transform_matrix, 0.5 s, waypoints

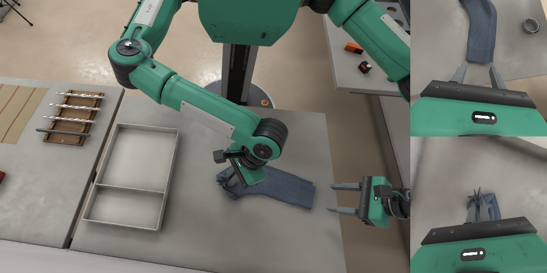R 665 10 884, 18 -31 -93, -85 -53 1, 7. L 672 299 870, -17 -62 -77, -97 26 0, 54. Base. Camera 864 -13 1514, -46 -10 -88, -15 99 -3
right matrix: 0.492 -0.851 0.183 0.665 -0.794 -0.525 -0.306 0.010 0.356 0.005 -0.934 0.884; gripper: 0.007
left matrix: -0.197 -0.966 -0.168 0.672 -0.742 0.259 -0.619 0.299 0.641 0.002 -0.767 0.870; gripper: 0.054
base: 0.000 0.000 0.000

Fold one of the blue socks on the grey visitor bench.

right matrix: 0.449 -0.862 0.237 0.655 -0.764 -0.508 -0.399 0.032 0.464 -0.002 -0.886 0.878
left matrix: -0.197 -0.966 -0.167 0.672 -0.741 0.259 -0.619 0.300 0.642 0.002 -0.767 0.870
